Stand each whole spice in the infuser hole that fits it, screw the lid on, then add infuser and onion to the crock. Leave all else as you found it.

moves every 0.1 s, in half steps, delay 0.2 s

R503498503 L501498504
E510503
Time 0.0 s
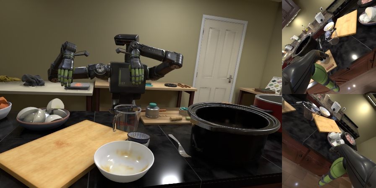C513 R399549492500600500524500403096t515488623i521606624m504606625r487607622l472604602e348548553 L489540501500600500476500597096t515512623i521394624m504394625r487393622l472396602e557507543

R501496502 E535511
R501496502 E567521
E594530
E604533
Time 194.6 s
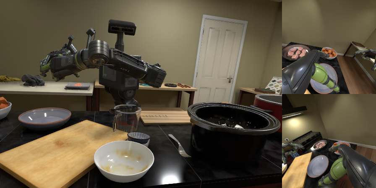C513 R390526472546557432420493441096t515488623i524606624m506606625r490540566l479539559e340520576 L422526418462557573590506543096t515512623i524396625m506394625r491460566l479461560e516524442

hold
hold
hold
hold
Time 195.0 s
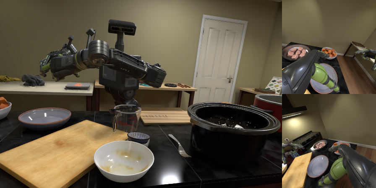C513 R390526472546557432420493441096t515488623i524606624m506606625r490540566l479539559e340520576 L422526418462557573590506543096t515512623i524396625m506394625r491460566l479461560e516524442

done
